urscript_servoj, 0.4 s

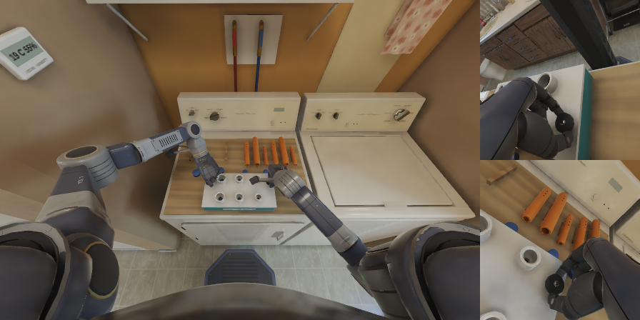R joints 73 25 -108 109 -1 -72 45, 435 -134 990, 1 1 -100, 100 -4 1, 13, tips 13 27 124, 15 66 125, 6 45 63, -10 42 56, -22 42 51. L joints 30 69 -101 61 110 -87 -120, 436 137 989, 1 -1 -100, 85 53 0, 13, tips 15 -28 124, 15 -68 125, 7 -45 63, -10 -42 56, -22 -41 51. Torso joints 775. Base. Head 0 55. Camera 106 -1 1626, 57 0 -82, 0 -100 0
servoj([1.2824, 0.4368, -1.8797, 1.9029, -0.0180, -1.2530, 0.7786]) # right
rq_move(220) # right
set_thumb([0.013, 0.027, 0.124]) # right
set_index([0.015, 0.066, 0.125]) # right
set_middle([0.006, 0.045, 0.063]) # right
set_ring([-0.010, 0.042, 0.056]) # right
set_little([-0.022, 0.042, 0.051]) # right
servoj([0.5237, 1.2057, -1.7632, 1.0595, 1.9254, -1.5160, -2.0962]) # left
rq_move(220) # left
set_thumb([0.015, -0.028, 0.124]) # left
set_index([0.015, -0.068, 0.125]) # left
set_middle([0.007, -0.045, 0.063]) # left
set_ring([-0.010, -0.042, 0.056]) # left
set_little([-0.022, -0.041, 0.051]) # left
set_torso([0.775])
set_base([0.000, 0.000, 0.0000])
set_head([0.0000, 0.9594])

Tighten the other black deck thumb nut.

servoj([1.2292, 0.3363, -1.8341, 1.8850, -0.1746, -1.3649, 0.8984]) # right
rq_move(255) # right
set_thumb([0.020, 0.040, 0.121]) # right
set_index([0.016, 0.057, 0.123]) # right
set_middle([0.007, 0.044, 0.063]) # right
set_ring([-0.010, 0.043, 0.056]) # right
set_little([-0.021, 0.042, 0.051]) # right
servoj([0.4653, 1.2200, -1.7886, 1.0204, 1.9162, -1.5661, -2.2043]) # left
rq_move(254) # left
set_thumb([0.014, -0.039, 0.121]) # left
set_index([0.016, -0.057, 0.123]) # left
set_middle([0.007, -0.045, 0.062]) # left
set_ring([-0.010, -0.043, 0.056]) # left
set_little([-0.021, -0.042, 0.051]) # left
set_base([0.000, 0.000, 0.0001])
set_head([-0.0020, 0.9589])
